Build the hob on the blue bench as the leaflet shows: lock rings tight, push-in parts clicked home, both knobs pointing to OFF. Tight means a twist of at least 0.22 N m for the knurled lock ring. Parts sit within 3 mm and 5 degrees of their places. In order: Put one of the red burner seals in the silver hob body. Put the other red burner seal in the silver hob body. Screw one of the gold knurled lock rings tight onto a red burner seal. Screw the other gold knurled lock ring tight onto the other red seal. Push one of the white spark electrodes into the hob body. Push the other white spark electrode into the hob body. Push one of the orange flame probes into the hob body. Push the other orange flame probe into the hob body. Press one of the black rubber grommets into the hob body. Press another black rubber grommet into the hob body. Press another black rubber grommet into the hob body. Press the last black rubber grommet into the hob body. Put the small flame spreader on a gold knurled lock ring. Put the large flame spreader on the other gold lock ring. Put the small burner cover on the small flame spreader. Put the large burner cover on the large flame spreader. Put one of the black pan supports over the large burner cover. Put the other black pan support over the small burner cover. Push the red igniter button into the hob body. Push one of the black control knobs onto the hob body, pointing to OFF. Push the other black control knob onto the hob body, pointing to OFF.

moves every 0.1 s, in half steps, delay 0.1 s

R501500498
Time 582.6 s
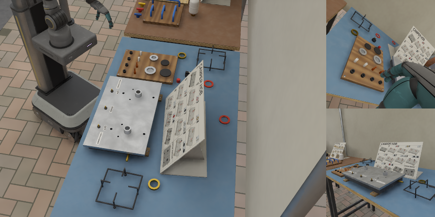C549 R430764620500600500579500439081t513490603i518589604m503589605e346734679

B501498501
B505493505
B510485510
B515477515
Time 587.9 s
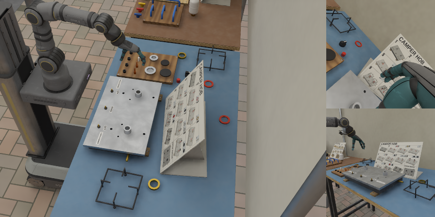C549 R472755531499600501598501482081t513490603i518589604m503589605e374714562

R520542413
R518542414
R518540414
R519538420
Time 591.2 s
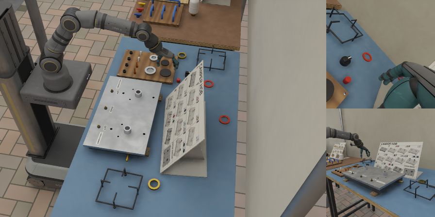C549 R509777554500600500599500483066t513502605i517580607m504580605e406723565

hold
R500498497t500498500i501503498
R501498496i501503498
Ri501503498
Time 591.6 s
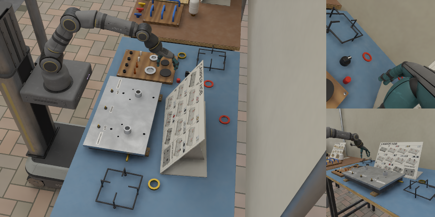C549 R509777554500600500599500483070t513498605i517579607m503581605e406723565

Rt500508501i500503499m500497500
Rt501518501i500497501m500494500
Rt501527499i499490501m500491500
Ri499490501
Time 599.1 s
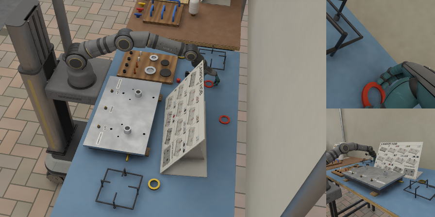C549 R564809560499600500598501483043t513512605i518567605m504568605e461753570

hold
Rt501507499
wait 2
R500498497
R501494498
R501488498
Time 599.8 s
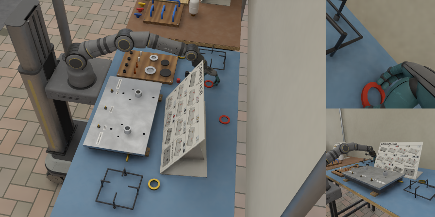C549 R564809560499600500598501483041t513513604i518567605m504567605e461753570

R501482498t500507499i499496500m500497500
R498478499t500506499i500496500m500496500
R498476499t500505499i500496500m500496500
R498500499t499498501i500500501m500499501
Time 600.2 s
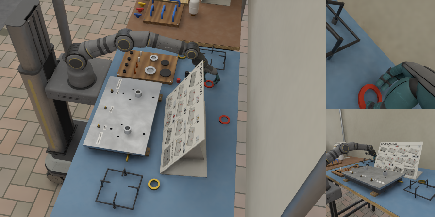C549 R564806560499600500598501483029t513521603i518562605m504563605e461752570

Rt499501502i500497501m500496501
Rt499501501i500496500m500496500
Rt500504500i500495500m500495500
Rt500505500i500495500m500495500
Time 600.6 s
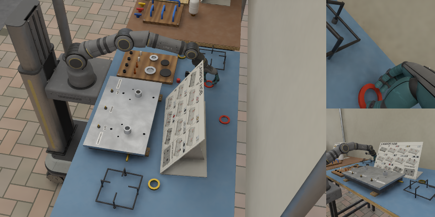C549 R564807560499600500598501483023t513522604i518558605m504558605e461752570

Ri500495500m500495500
Rt500504500i500495500m500495500
R501500498t500493500i500505500m500505500
R504502498t500487500i500513500m500512500
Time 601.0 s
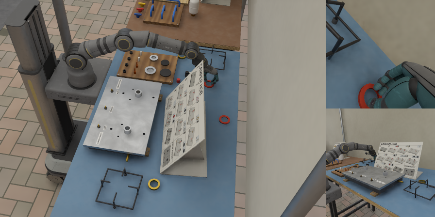C549 R564807560499600500598501483017t513525605i518554605m504555605e461752570

R505504497501500498500t500482500i500518500m500517500
R503506497t500483500i500516500m500516500
R501508498
R500510500
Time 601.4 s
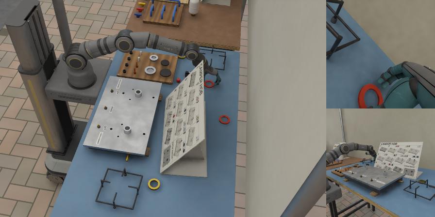C549 R565808559500600500598500483056t513505605i518574606m504574606e461753569

R500510500
hold
hold
hold
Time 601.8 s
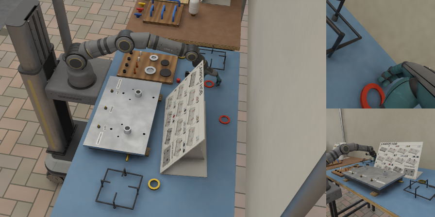C549 R565809560500600500598500483060t513503605i518575606m504575605e461754570

hold
R498502499
R498504499
R498506499
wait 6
Rt500501499
hold
R498506499
hold
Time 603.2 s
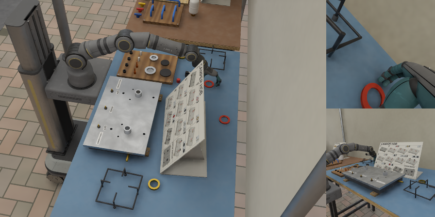C549 R565810560501600500598500483059t513504604i518575606m504576605e461753570

Rt500499501
hold
hold
Rm499500500
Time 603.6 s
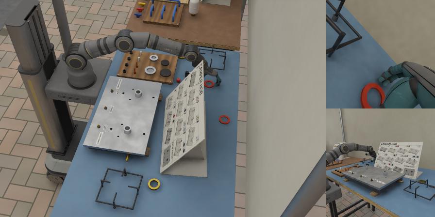C549 R565809560500600500598500483058t513504605i518575606m504576605e461753570

hold
R500502500
R500496500t500498500
R500492500
R501488498
hold
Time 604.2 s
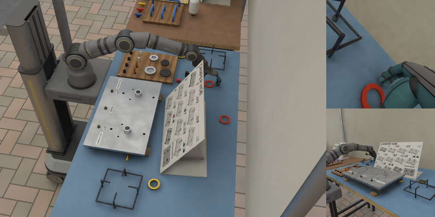C549 R565808560500600500598500483060t513503605i518575606m503576605e461754570

Rm501500500
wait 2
Ri500501500
Rt500498500i499504500m500492499
Rt500493500i497508500m500474488
Rt500489499i496511499m501466472
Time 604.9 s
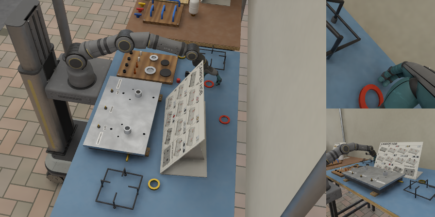C549 R565808560500600500598500483060t513502605i517578606m504571604e461754570

Rt500489498i496510498m502471462
Rm502486471
hold
Rm500499495
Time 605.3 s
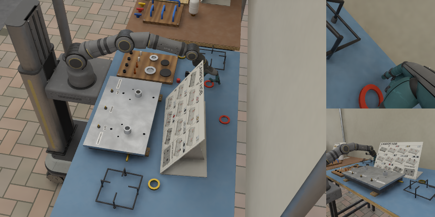C549 R565808560500600500598500483060t512490603i513589604m505537566e461754570

Rm500500497
Rt500508501i500496501
Rt500512497i500491500m500500499
Rt500514492i500489496
Rt500506494
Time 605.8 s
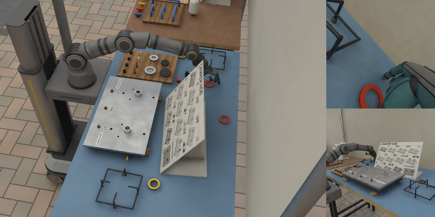C549 R565808560500600500598500483048t512499603i513582605m505537562e461754570

Rt500503494i500496494
Rt500502498i500499499
Rt500506498i500496500m500500499
Rt500501499i500499499m499500500
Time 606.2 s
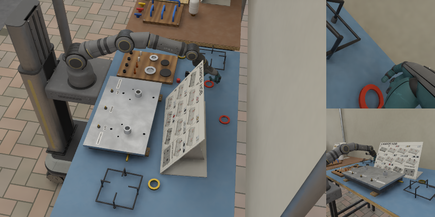C549 R565808560500600500598500483039t513505596i513576600m505537562e461754570

Rt500502499i500496499m500500499
Rt500504500i500495499m500500497
hold
Rt500497500i500503498m500500502
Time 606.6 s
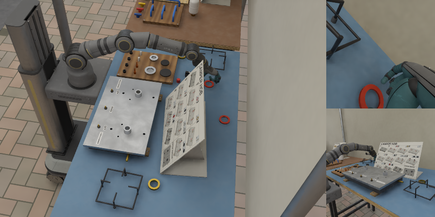C549 R565808560500600500598500483031t513510595i513570599m505537560e461754570

Ri500504498m500500503
Rt500495500
R498500499t500495503i500504503
R495502496
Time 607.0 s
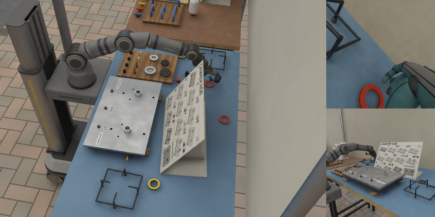C549 R565808560500600500598500483038t513505596i513574598m505537562e461754570

R494504495
R494506495t500499501
R497508497t500499501
R498508499
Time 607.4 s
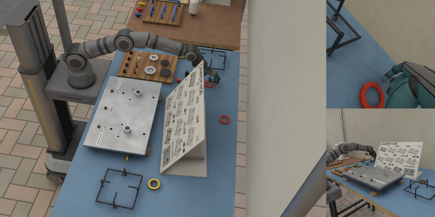C549 R565809559500600500598500483042t513502599i513577600m505537562e461752569

R498506499
R498504499
hold
R500502500
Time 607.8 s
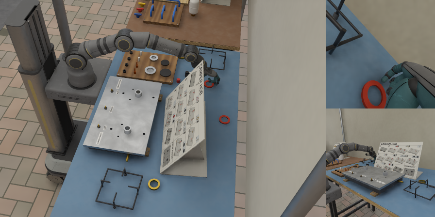C549 R564810559500600500598500483043t513501599i513577600m505537562e461753570

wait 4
R500502497
R500504497
R500508497
hold
hold
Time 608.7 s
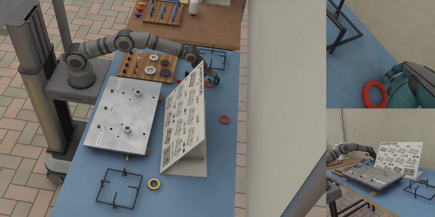C549 R564811559500600500598500483043t513501599i513577600m505537562e461753569

hold
Rt500501500
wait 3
Ri499500499
Rt499501500
hold
hold
R501502498
R501496498t500502498i501497497
R498490499t500505494i501495494
R492486501t500506493i500493493
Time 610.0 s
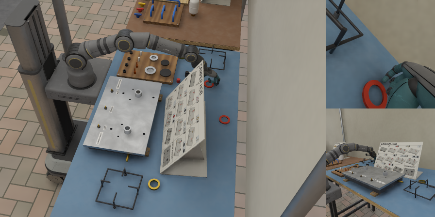C549 R564811559499600500598501483040t513503598i513575598m505537562e461753569

R485490503t501511494i501490495
R480496502t500501501i500498500
R480502502t500503500i500496499m500500498
R483504502t500502498i500496499m500499500
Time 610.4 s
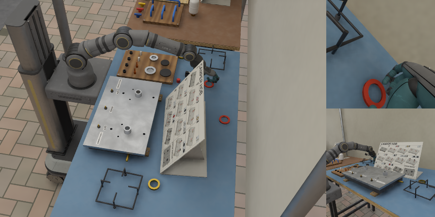C549 R562809559500600500598500483029t513510593i513567593m505537562e459748570

R487506503t501509497i501492499m500500501
R492508501t501509498i501495500m500500501
R496506499t501510499i501495500
R498504499i501495500
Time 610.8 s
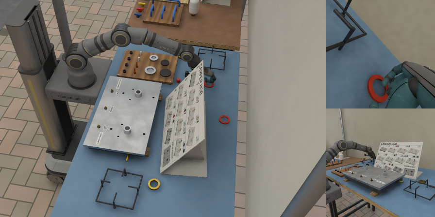C549 R560811560500600500598500483018t514518591i514560592m505537563e457746571

Rt499496500i500498499
Rt500498500i501495499m500500498
Rt500499500i500498500m500500499
Rt501503500m500500501
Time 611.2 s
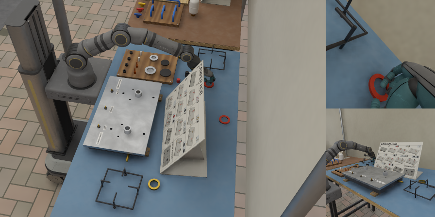C549 R560811560500600500598500483014t514519590i515555591m505537562e458746571

Rt500502500m500500501
R498500499t500502499i500498499m500500499
R498504499t500501500i500499500m500500501
R498508499t500502499i500498499m500500499
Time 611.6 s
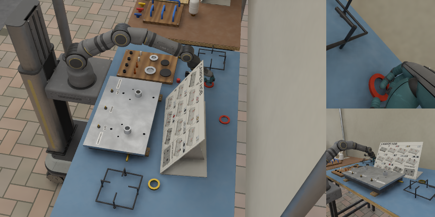C549 R560811560500600500598500483010t514522590i515554591m505536562e458746571

R501510498t501501501i500501501m500500501
R501508498
R501506498t500500501
R498504499
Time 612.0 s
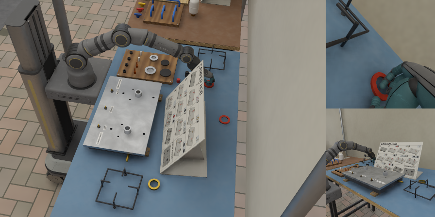C549 R560813560500600500598500483010t515523591i515555592m505536562e458747571

R498504499
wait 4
Rt500500499
Ri499501500
hold
hold
Rt500500501
hold
Rt500502501i500498501
Rt500504500i500496501
Rt500504500
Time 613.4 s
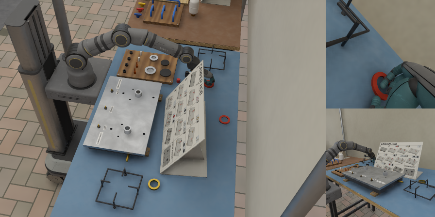C549 R560813560500600500598500483008t515525591i515555591m505536562e458747571

Ri501495500
Rt500502500i501495500
hold
Rt500502500i500496501
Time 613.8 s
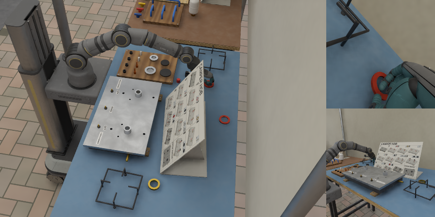C549 R560813560500600500598500483002t515528590i516549591m505536562e458747571

Rt500503500i500496500
Rt500498500i499500500
R498496499t500501499i500499499m500500499
R498488499t500502498i500498498m500500497
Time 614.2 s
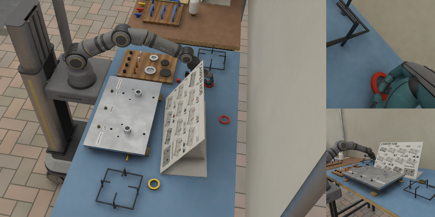C549 R560813560500600500598500483001t515529590i515547591m505536562e458747571

R500480500
R500476500t501503499i501497499m500500497
R498476499m500500497
R497476497
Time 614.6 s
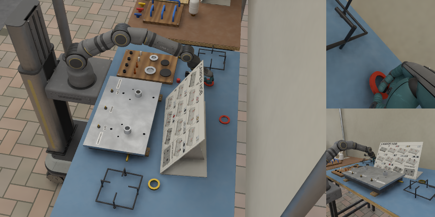C549 R560809560500600500598500483000t515529590i516546591m505537558e457746571

R498476499t500504499i500497499m500500497
R500478500
Rm500500498
hold
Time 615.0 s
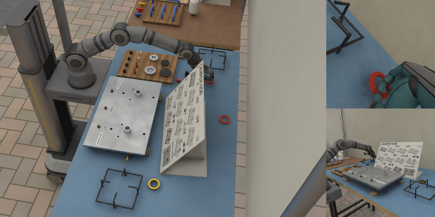C549 R559806560500600500598500483000t514530590i516546591m505537556e457744571

hold
R500498497
hold
R498496499
R494488501
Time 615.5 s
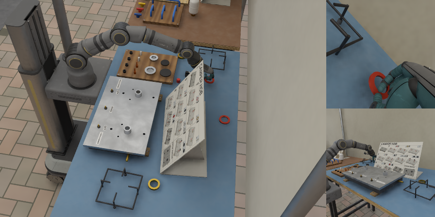C549 R559806560500600500598500483000t514530590i516546591m505537555e457744571

R487474503
R477450502
R465430502
R446426500500500503500
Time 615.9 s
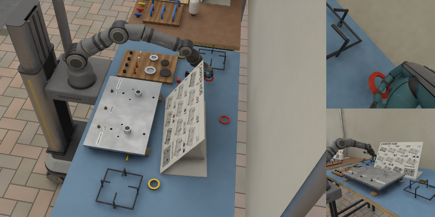C549 R557800560500600500598500483000t514530590i516546591m505537555e453739571

R427436497
R413450493
R404458491500500503500
R400464490
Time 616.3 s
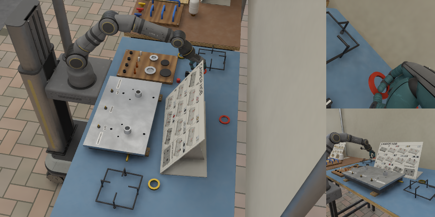C549 R544789560499600501598501483000t514530590i516546591m505537555e439726572

R400464490501500506500
R401466486
R402468481
R404474475502500504500
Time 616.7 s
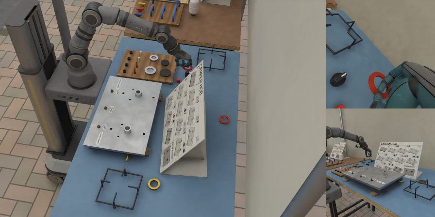C549 R523781558498600501598502483000t514530590i516546591m505537555e422717571

R406476470
R410480462501502506500
R409482456501504506500
R411490451501504506500
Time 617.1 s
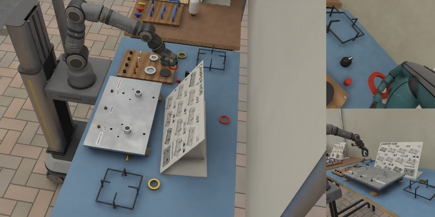C549 R508778553496600501598504482000t514530590i516546591m505537555e406714569

R413496442501504506500
R417500434501506506500
R418498433t501504498i501496498m500501499
R416498432502506504500
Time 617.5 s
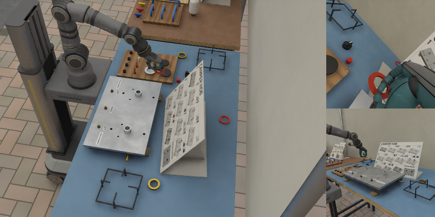C549 R492777542494600502598506479000t514530590i516546591m505537555e394714569

R416498432502506504500
R418500433501506506500
R424502438
R441502452499504504500
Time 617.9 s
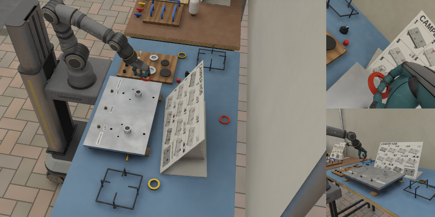C549 R476777530492600503597508476000t515530590i516546591m505538554e385716569

R461500468
R481500485
hold
R500500497
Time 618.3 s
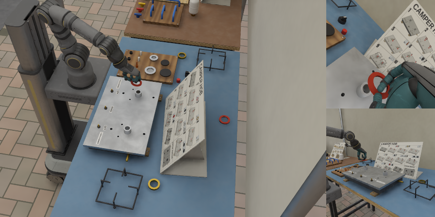C549 R469777525491600503596509475000t515530590i516546591m505538554e382717569

hold
hold
R500500487
R497500472502502501500
R495502447502506501500
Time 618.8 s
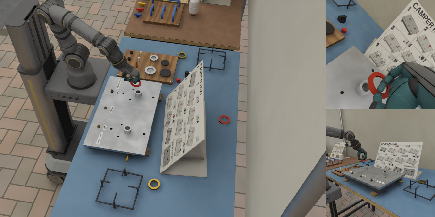C549 R469777523491600503596510474000t515530590i516546591m505538554e383716569

R491502426502508501500
R488502407500510503500
R486500401500510503500
R487500396500510503500
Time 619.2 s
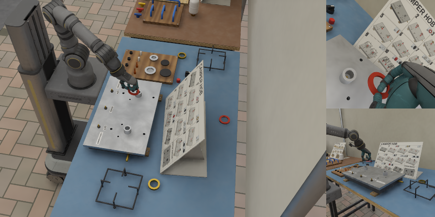C549 R466777508490599505594511469000t515530590i516546591m505538554e392715566

R487500396500510503500
R487502396499510504500
R484502396497510503500
R484504399499510502500
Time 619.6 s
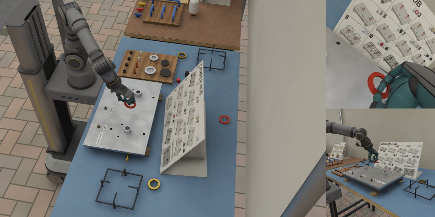C549 R463777486488599506592514463000t515530590i516546591m505538554e411715563

R484504406499510502500
R487504427500508503500
R490502453
R495500478500502500500
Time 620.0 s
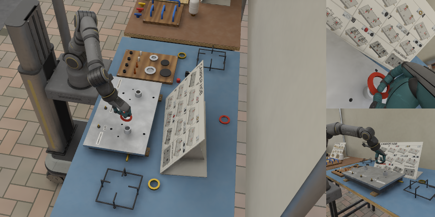C549 R461778475487599507590515459000t515530590i516546591m505538554e423720555

R499500492
hold
hold
hold
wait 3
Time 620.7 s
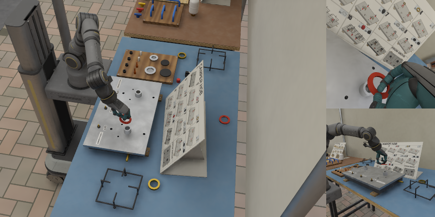C549 R461778474487599507590514459000t515530590i516546591m505538554e424720555

R500500503
hold
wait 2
R501504498501500498500
R501508498504502495500
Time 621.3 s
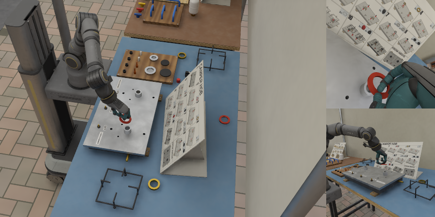C549 R461778474487599507590514459000t515530590i516546591m505538554e423720555

R501520496509502492500t501503499
R502528494512502489500
R504536493514502486500
R506536492515502484500
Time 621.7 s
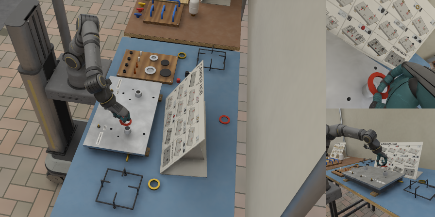C549 R461783473494599513590511458000t515530590i516546591m505538554e425721552

R505536494515504484500
R504534493514502486500
R504526495510502488500e514516480
R504518495506502492500e511512486
